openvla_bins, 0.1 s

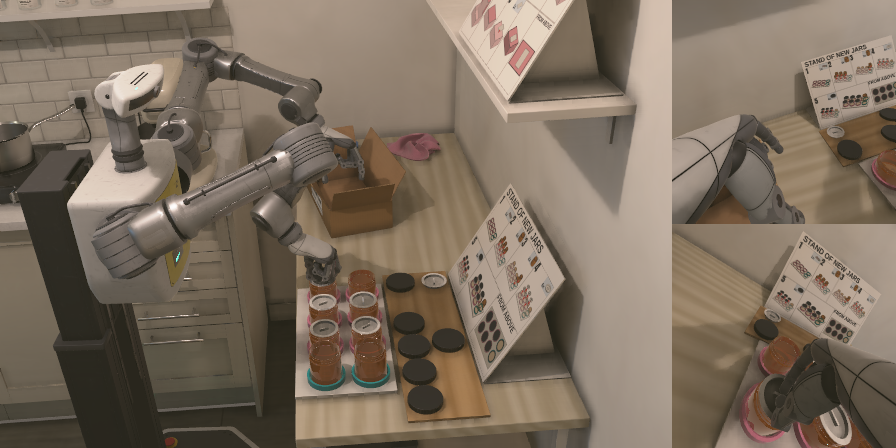R -34 142 1811, 7 84 53, 98 4 -18, 0, tips 18 42 123, 19 61 124, 7 48 68, -11 47 60. L 20 -127 1953, 9 98 17, -99 11 -8, 55, tips 11 -2 134, 16 -100 136, 7 -47 80, -11 -44 71. Base. Camera 1101, -5 -86 -50

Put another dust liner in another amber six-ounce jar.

128 128 128 128 128 128 13 128 128 128 128 128 128 128 128 130 128 127 131 128 128 128 128 128 128 137 128 128 128 128 128 128 128 128 128 128 128 128 128 128 128
